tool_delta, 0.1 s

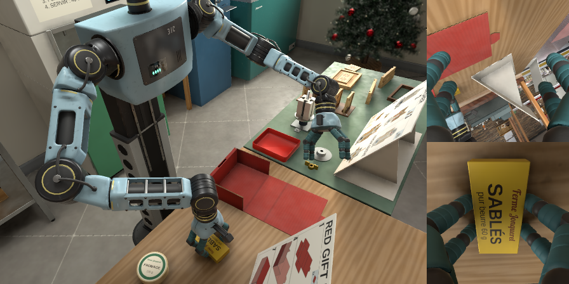R -56 740 432, 0 100 0, -72 0 -69, 44, tips 19 -29 130, 19 31 131, -19 31 131, -19 -30 131. L 315 621 643, -7 68 -73, 72 -47 -51, 98, tips 18 58 131, 19 -57 131, -19 -57 131, -19 57 131. Base. Camera 1578, -4 65 76, 100 6 0

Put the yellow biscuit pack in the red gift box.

R501501451500500500485t500512497i500482495m500481495r500519495 L500500500500500500501t500500500i500500500m500500500r500500500 B500500500
